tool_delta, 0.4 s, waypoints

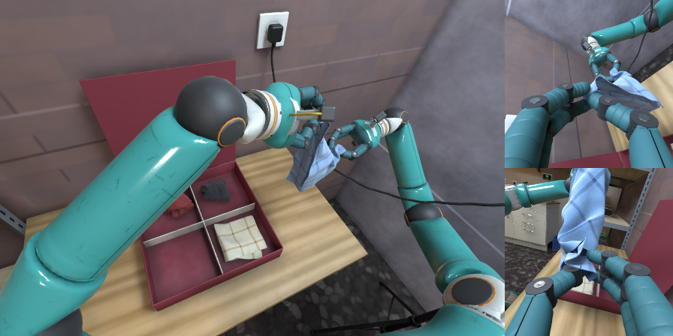R 242 426 445, -85 8 -52, -52 -25 82, 0, tips 0 -5 146, 12 5 148, -12 3 147. L 129 257 346, 67 43 60, 4 79 -61, 0, tips 0 6 143, 12 -6 145, -12 -5 145. Base. Camera 1447, 6 75 65, 100 -8 0

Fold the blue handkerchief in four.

R511496496492470496500t500514493i500488495m500490496 L460546484498505479501t500496498i500505498m500504498 B500500500
